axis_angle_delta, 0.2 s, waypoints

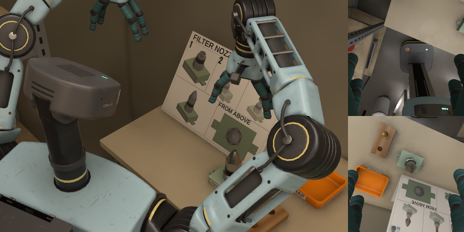R 412 -218 375, 0 0 -100, 0 100 0, 112, tips 19 -66 131, 19 66 131, -19 66 131, -19 -66 131. L 473 142 449, 0 0 -100, 0 -100 0, 112, tips 19 66 131, 19 -66 131, -19 -66 131, -19 66 131. Base. Camera -373 -413 992, 70 33 -64, 43 -90 0

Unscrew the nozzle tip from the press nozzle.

right position: 0.7 0.2 -1.3; rotation: -0.45 0.40 0.80 1.9
left position: 0.1 0.0 0.0; rotation: 0.26 0.96 0.03 0.1
base: 0.0 0.0 0.0
